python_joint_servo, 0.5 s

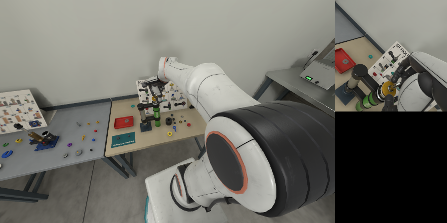R joints 8 -12 121 4 41 -33, 552 -17 1043, 0 1 -100, 100 9 0, 19, tips 23 37 154, 25 93 155, 9 62 97, -14 59 86, -31 57 78. Torso joints 455. Base. Head -23 48. Camera 13 125 1521, 62 -26 -74, -39 -92 0
arm.servo_j([0.144, -0.214, 2.114, 0.064, 0.724, -0.580])
arm.gripper.move(0.019)
arm.move_thumb(0.023, 0.037, 0.154)
arm.move_index(0.025, 0.093, 0.155)
arm.move_middle(0.009, 0.062, 0.097)
arm.move_ring(-0.014, 0.059, 0.086)
arm.move_little(-0.031, 0.057, 0.078)
torso.move(0.455)
base.move(0.000, 0.000, 0.000)
head.move(-0.398, 0.830)

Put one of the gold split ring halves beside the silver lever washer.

arm.servo_j([0.130, -0.226, 2.127, 0.021, 0.701, -0.487])
arm.gripper.move(0.004)
arm.move_thumb(0.024, 0.041, 0.154)
arm.move_index(0.025, 0.091, 0.155)
arm.move_middle(0.009, 0.062, 0.096)
arm.move_ring(-0.015, 0.059, 0.085)
arm.move_little(-0.030, 0.057, 0.078)
